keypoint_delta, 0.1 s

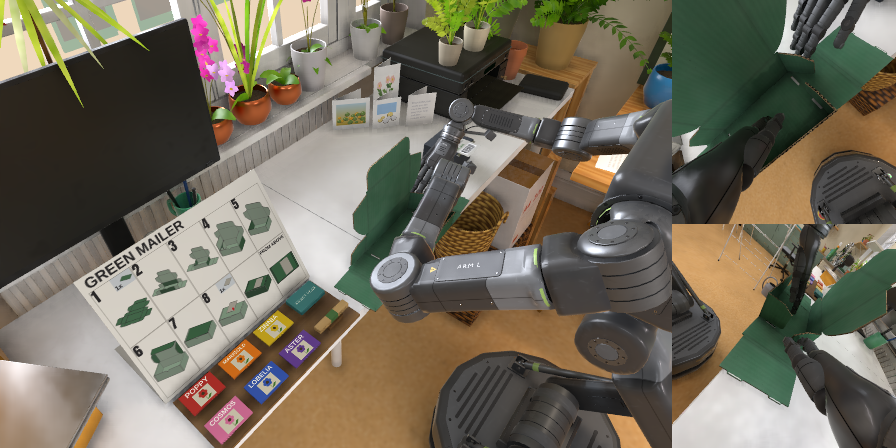R 288 862 1057, 0 100 0, -65 -1 -76, 31, tips 56 104 74, 26 146 92, 4 154 102, -17 145 97, -40 123 85. L 246 829 779, 37 87 -32, 66 -49 -57, 29, tips 56 -104 74, 27 -144 97, 4 -153 102, -18 -145 97, -40 -123 85. Base. Camera 1609, -1 69 72, 100 2 0

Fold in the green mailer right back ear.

R504502494497500499497499499t501500500i503500500m500500500r500500500l500500500 L498509500504494497512494490t500500500i500501500m500508508r500500500l500500500 B500500500
